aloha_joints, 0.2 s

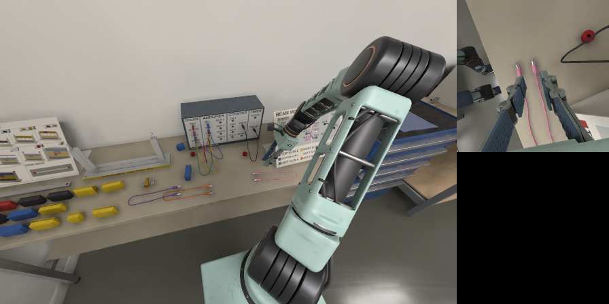R joints 52 39 21 101 9 52 -121, 458 -192 112, 7 37 -93, 99 -16 1, 28. Torso joints 418. Base. Head -14 46. Camera -2 115 706, 67 -17 -72, -25 -97 0
[0.905, 0.683, 0.368, 1.758, 0.160, 0.901, -2.113, 0.20, 0.418, 0.000, 0.000, 0.000, -0.248, 0.800]

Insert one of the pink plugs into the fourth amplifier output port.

[0.908, 0.682, 0.369, 1.765, 0.162, 0.890, -2.116, 0.20, 0.419, 0.000, 0.000, 0.000, -0.248, 0.799]
